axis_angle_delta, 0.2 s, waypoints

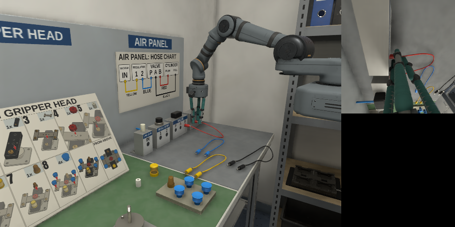R 656 -11 52, 1 0 -100, -52 -85 0, 28. Base. Camera -39 896 394, 68 -69 -26, -71 -70 0

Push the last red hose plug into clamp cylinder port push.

position: -0.2 -0.2 0.1; rotation: 0.01 1.00 0.00 0.7; gripper: 3.2
base: 0.0 0.0 0.0
